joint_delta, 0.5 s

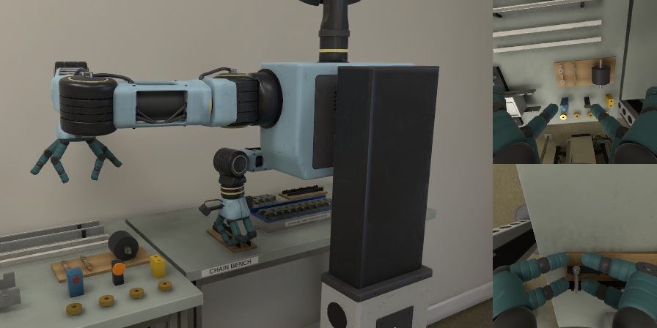R joints 51 -8 -93 90 52 -96 101, 254 126 14, 0 -6 -100, 100 -4 0, 14, tips 19 -15 109, 19 15 109, -19 15 109, -19 -15 109. L joints 89 96 -82 109 -88 97 -83, 372 475 221, 0 0 -100, -11 -99 0, 112, tips 19 92 115, 19 -92 115, -19 -32 131, -19 31 132. Torso joints 765. Base. Camera -739 708 483, 83 -51 -22, -52 -85 1

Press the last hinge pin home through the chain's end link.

R496502496494495509496499i500500500m500500500r500501500 Lt500500500i500500500m500500500r500500500
